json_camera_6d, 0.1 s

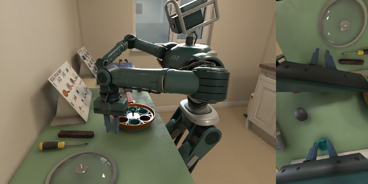R -223 14 1125, 0 92 38, 21 38 -90, 30. L -95 138 622, 0 92 38, -97 -9 21, 21. Base. Camera 514, 0 -92 -38
{"right": {"position": [-0.223, 0.014, 1.125], "rotation": [0.977, -0.079, 0.197, 0.212, 0.377, -0.902], "gripper": 0.030}, "left": {"position": [-0.095, 0.138, 0.622], "rotation": [-0.222, 0.373, -0.901, -0.975, -0.085, 0.205], "gripper": 0.021}, "base": [0.000, 0.000, 0.000]}

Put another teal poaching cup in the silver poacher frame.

{"right": {"position": [-0.223, 0.020, 1.126], "rotation": [0.975, -0.082, 0.205, 0.221, 0.376, -0.900], "gripper": 0.030}, "left": {"position": [-0.095, 0.138, 0.622], "rotation": [-0.223, 0.373, -0.901, -0.975, -0.085, 0.206], "gripper": 0.021}, "base": [0.000, 0.000, 0.000]}
